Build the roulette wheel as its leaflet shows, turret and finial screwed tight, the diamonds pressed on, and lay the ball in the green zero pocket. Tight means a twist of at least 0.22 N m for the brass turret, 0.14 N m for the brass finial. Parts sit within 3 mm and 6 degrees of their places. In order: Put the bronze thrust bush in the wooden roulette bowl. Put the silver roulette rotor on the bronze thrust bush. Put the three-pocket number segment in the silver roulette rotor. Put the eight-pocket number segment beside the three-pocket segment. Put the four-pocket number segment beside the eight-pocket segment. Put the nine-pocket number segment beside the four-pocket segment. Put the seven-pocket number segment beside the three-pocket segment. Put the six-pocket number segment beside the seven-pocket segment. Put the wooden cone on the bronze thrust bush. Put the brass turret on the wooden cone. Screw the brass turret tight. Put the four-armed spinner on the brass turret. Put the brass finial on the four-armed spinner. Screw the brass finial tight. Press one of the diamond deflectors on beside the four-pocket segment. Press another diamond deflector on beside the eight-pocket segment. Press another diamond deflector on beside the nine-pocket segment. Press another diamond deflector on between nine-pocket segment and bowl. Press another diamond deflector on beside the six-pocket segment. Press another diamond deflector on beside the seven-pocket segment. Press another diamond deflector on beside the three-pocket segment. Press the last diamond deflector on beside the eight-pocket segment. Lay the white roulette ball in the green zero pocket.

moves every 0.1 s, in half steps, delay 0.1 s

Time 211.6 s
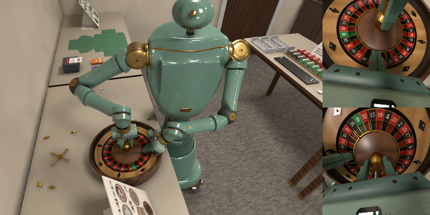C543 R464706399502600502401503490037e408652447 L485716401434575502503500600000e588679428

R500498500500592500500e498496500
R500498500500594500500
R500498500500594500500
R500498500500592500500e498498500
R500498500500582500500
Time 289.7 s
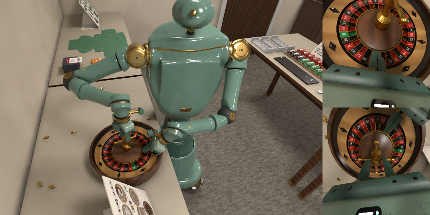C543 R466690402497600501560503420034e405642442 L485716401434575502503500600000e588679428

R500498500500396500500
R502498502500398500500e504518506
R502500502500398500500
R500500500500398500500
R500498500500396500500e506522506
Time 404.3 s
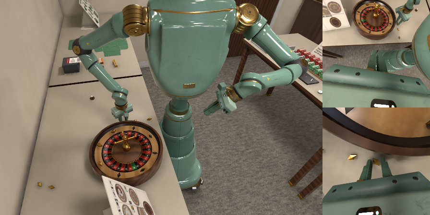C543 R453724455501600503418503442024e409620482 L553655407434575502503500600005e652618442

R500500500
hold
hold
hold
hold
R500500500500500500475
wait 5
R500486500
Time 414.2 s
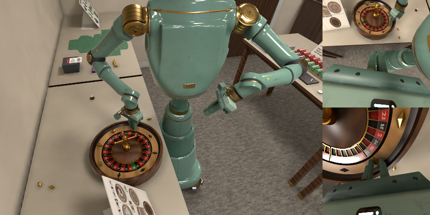C543 R467710434503600500421502561017e422636486 L553655408434575502503500600005e652618442

R500470502
R500460502
R500454502
R500468500
R500488500
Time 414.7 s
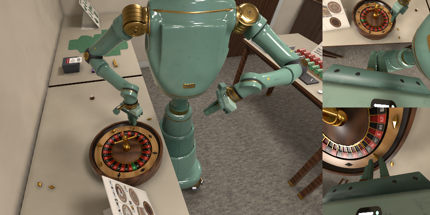C543 R467701434503600500421503561017e419632486 L553655408434575502503500600005e652618442

hold
R500500500
hold
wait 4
R499498510500496500508
R499498520500490500500
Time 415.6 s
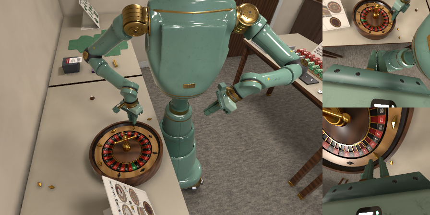C543 R467700434503600500421502561017e418632485 L553655407434575502503500600005e652618442

R500500534500484500500
R501500548500478498500
R499500560500472498500
R498502564500470500500
R498512570500470500500
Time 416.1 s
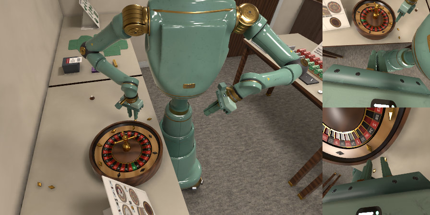C543 R467700444504600500412503547025e414626489 L553655407434575502503500600005e652618442

R496522570500474500500
R495534554500482500500
R496542534500490500500
R499542516500494500500
R500536504
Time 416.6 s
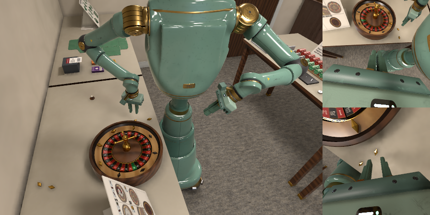C543 R467707459503600501404503528025e413621495 L553655408434575502503500600005e652618442

R500526500
R500518500
hold
hold
hold
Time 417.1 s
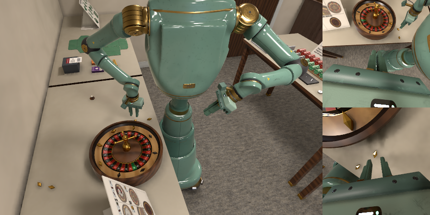C543 R467714460503600501404503527025e415624495 L553655408434575502503500600005e652618442

hold
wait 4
R500508500
R502518500
R502526500
R502532500
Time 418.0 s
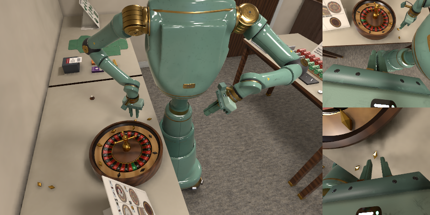C543 R467716460503600501404503527025e416625495 L553655407434575502503500600005e652618442

R504530500
R502526500e510514495
R500520498
R500512500
R500506500
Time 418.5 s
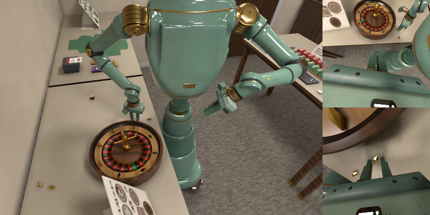C543 R468723460503600501404503527025e419629495 L553655407434575502503500600005e652618442

hold
hold
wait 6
R500500500500500500475
hold
hold
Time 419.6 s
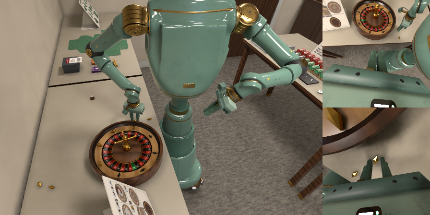C543 R468724460503600501404503527012e420630495 L553655407434575502503500600005e652618442

hold
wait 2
R500486500
R500472500
R500456502500492502500
R502442502500482502500
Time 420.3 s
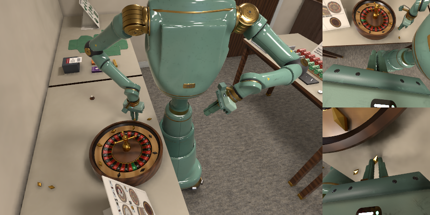C543 R468720459503600501403503526013e418628495 L553655407434575502503500600005e652618442

R502428498500476500500
R502422496500470500500
R507440484500466500500
R514466473500464500500
R520484465500464500500
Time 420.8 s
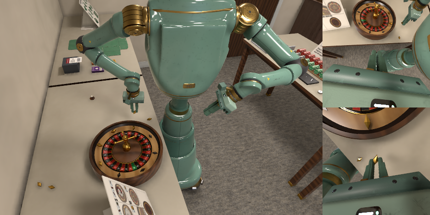C543 R470703457503600501400503500013e411620490 L553655408434575502503500600005e652618442

R522490461500466500500
R524492459500466500500
R522492459500464500500
R522492457500464500500
R522492459500464500500
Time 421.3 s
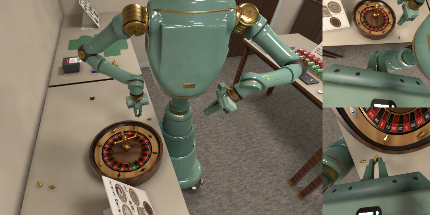C543 R476700446502600502406502467013e414627482 L553655408434575502503500600005e652618442

R524494459500464500500
R524496459500466500500
R529498456500466500500
R529500456500464500500
R529500456500464500500
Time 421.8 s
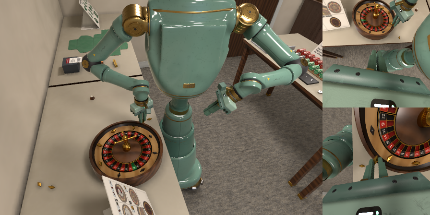C543 R484699435501600503422502438013e419635473 L553655408434575502503500600005e652618442

R529500456500466500500
R531500456500466500500
R528502458500466500500
R522506465500472500500
R515510475498480500500
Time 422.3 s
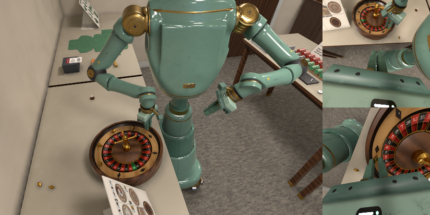C543 R492700424500600503446503416013e427642462 L553655407434575502503500600005e652618442

R509520486498490498500
R504530494
R502528498500500500500
R500520500
hold
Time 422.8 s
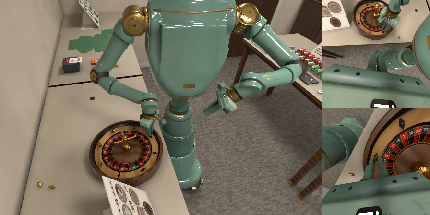C543 R494706421500600503452502412013e430644460 L553655407434575502503500600005e652618442

R498502502
hold
hold
R500500500
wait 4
R500504502500498500500
R498508502
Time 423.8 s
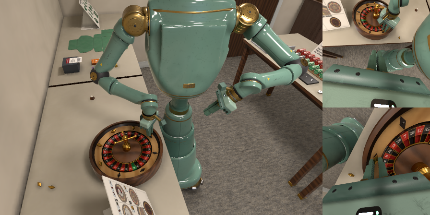C543 R494707421500600503452502412013e431644460 L553655407434575502503500600005e652618442

R498508502
R498506502
R500506502
R500506500
R500504500
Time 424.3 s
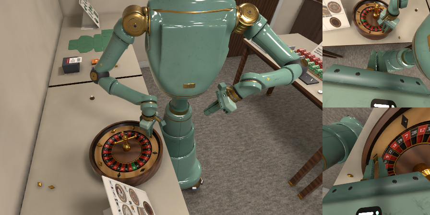C543 R493709421500600503453502412013e431645460 L553655407434575502503500600005e652618442

R500502500
R502502502
R502502502
R500504500
hold
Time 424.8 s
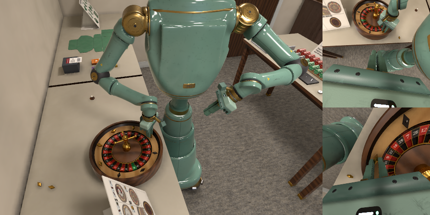C543 R493710421500600503453502412013e431645460 L553655407434575502503500600005e652618442

hold
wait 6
R500504502
R500508502
R500508500
R500512500
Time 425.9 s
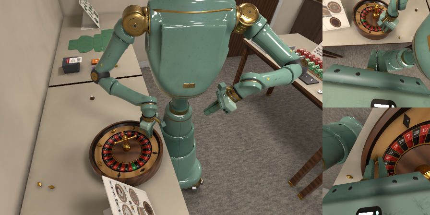C543 R493711421500600503453502412013e431645460 L553655408434575502503500600005e652618442

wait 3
R502510500
R502508500
R500506500
R502506500502502500500
R502506502500506500500
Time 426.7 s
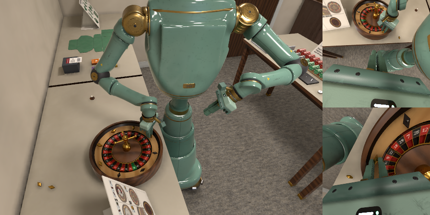C543 R493711421500600503452502412013e431645460 L553655408434575502503500600005e652618442

hold
hold
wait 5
R502506500502502500515
R502506500502502500504
R504504506
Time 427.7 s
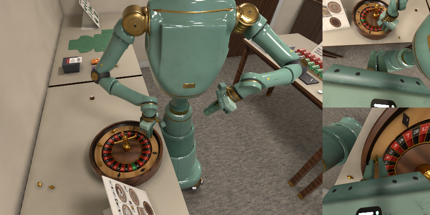C543 R493711421499600502450501413021e431645460 L553655408434575502503500600005e652618442

hold
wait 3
R502500502
R502496502
R502488502
R502482502
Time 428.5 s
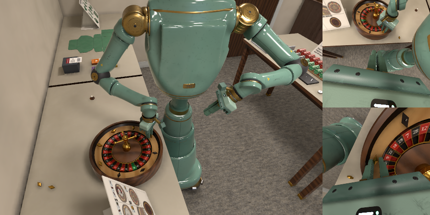C543 R493711421499600503450503413016e431645460 L553655407434575502503500600005e652618442

R500478500
R498472500
R500460500
R500452502
R500466500
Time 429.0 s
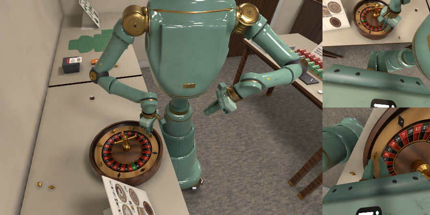C543 R493704421500600503450503413016e430644460 L553655407434575502503500600005e652618442

hold
hold
hold
hold
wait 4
R497498512500496500508
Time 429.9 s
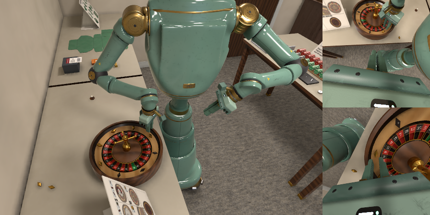C543 R493699421500600503450503413016e429643459 L553655407434575502503500600005e652618442

R496498528500492500500
R493500546500488500500
R492500562500486500500
R490498578500482500500
R489498590500478500500
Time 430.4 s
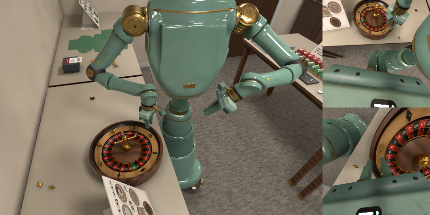C543 R492699431499600503457503410024e426641463 L553655407434575502503500600005e652618442

R491502594500476498500
R495508592500474498500
R501516586500476500500
R504522574500480500500
R505532556502486500500
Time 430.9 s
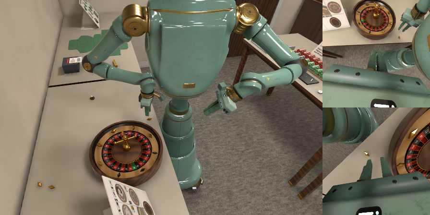C543 R491700453499600503476502403024e420636474 L553655408434575502503500600005e652618442

R502540538502492500500
R501540520500496500500
R500536506
R500528500
R500518500
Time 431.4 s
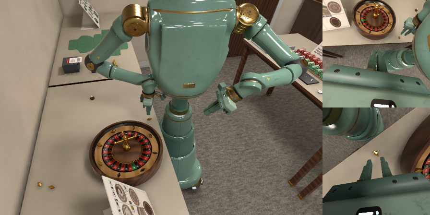C543 R492711464499600503486503401024e421637477 L553655407434575502503500600005e652618442

R500508500
hold
R500500500
hold
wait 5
R498508500
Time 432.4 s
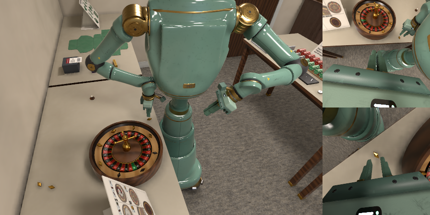C543 R492713464499600503486503401024e422638477 L553655407434575502503500600005e652618442

R498518500
R500526500
R500530500
R500530500
R500526502
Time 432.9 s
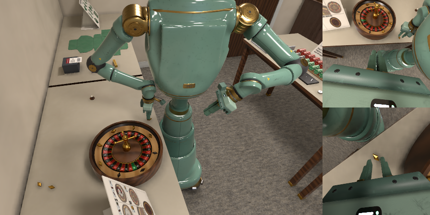C543 R491720464499600503486503401024e423639477 L553655407434575502503500600005e652618442

R500520502
R500514500
hold
hold
hold
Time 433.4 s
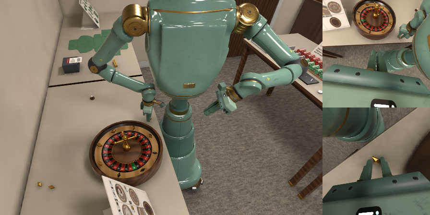C543 R491724464499600503486503401024e425640477 L553655407434575502503500600005e652618442

hold
hold
hold
hold
hold
R500500500500500500475
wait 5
R500488500
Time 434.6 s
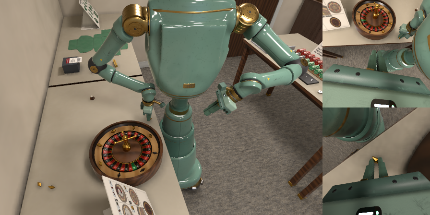C543 R491724464499600503486503401013e425640477 L553655408434575502503500600005e652618442

R500472498
R500450496500502502500
R498432492500504502500
R499422486500506502500
R499422476502508500500
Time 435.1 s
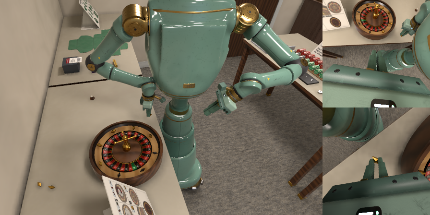C543 R491713463499600503484503401013e422638477 L553655407434575502503500600005e652618442

R503446450500514500500
R508474424500518502500
R513486411500520502500e522522459
R513488409500518500500
R513490411500518500500
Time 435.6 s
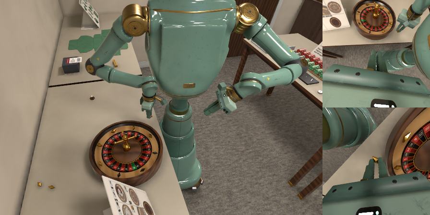C543 R493701445498600503469503405013e423639471 L553655407434575502503500600005e652618442

R511490410500518500500
R513492411498518500500
R515496413498518500500
R517498413500516500500
R517500413500516500500
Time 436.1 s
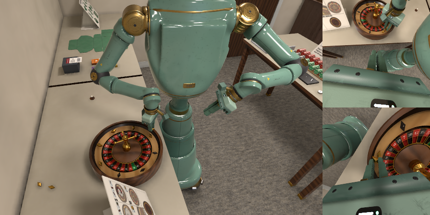C543 R496699420499600504454503411013e431644459 L553655407434575502503500600005e652618442

R517500411498516500500
R515502415498514500500
R514504425498514500500
R513508441498512498500
R508520464
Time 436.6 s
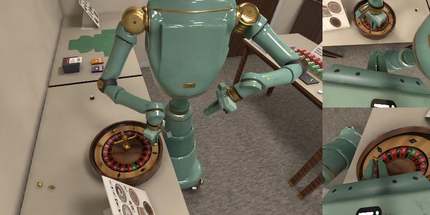C543 R500700398500600504442503418013e442647446 L553655407434575502503500600005e652618442

R503532486500502500500
R500530498
R498520500
R500510500498500500500
hold
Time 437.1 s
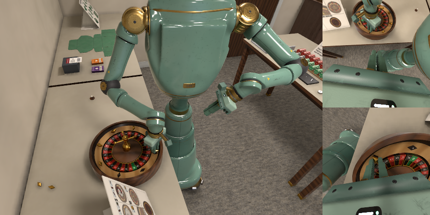C543 R501707394500600504441503420013e446648444 L553655407434575502503500600005e652618442

R500500502
hold
hold
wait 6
R498502500
R498506500
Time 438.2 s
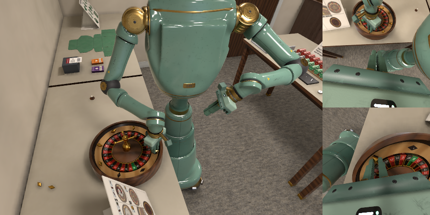C543 R501707394500600503441503420013e445648444 L553655407434575502503500600005e652618442

R498508502
R500508502
R500506502
R500504500
R500504500
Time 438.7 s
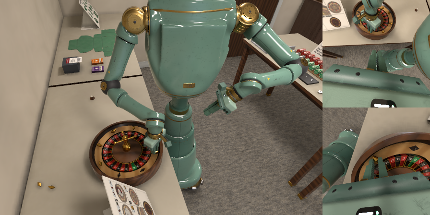C543 R500709395500600503441503420013e446649444 L553655407434575502503500600005e652618442

hold
R500502500
R500504500
R500506500
hold
R500502500
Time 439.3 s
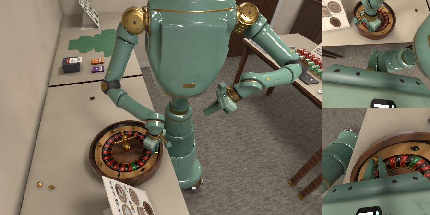C543 R500710395500600503441503420013e446649444 L553655408434575502503500600005e652618442

hold
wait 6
R502504500
R502506500
R502510500
R502514500
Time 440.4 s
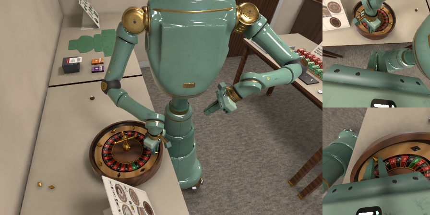C543 R500711395500600503441502420013e446649445 L553655408434575502503500600005e652618442

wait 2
R500510500
R500508500
hold
R500506500500502500500
R500506500500504500500
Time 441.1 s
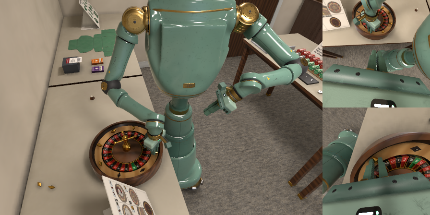C543 R500711395500600503441502419013e446649444 L553655408434575502503500600005e652618442

R500506500500506498500
hold
R500506500500504500500
hold
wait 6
R500506500500502500515
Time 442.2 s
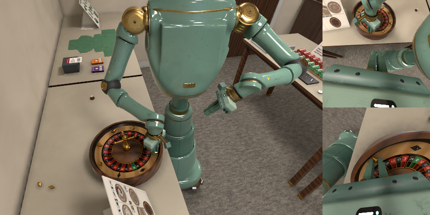C543 R500711395500600503439502421013e446649445 L553655408434575502503500600005e652618442

R500504500500502500504
hold
hold
hold
hold
hold
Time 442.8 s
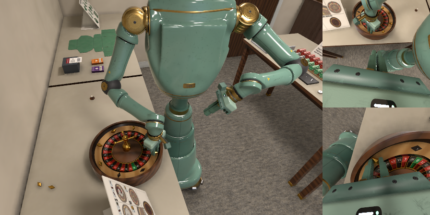C543 R500711394500600503438503421017e446649445 L553655407434575502503500600005e652618442

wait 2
R500496502
R500490502
R500486500
R500484498
R500478500
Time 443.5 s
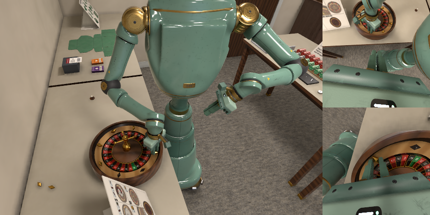C543 R500710395500600503438502421017e446649445 L553655407434575502503500600005e652618442

R500470500e500500500
R500460500
R500454500
R498466500
hold
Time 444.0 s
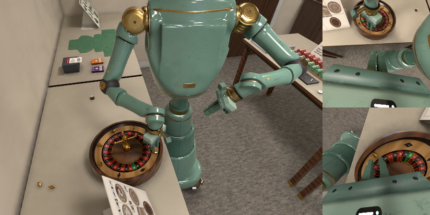C543 R500701394500600503438502421017e444648444 L553655407434575502503500600005e652618442

hold
hold
hold
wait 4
R498488502500504500508
R494474504500508500500
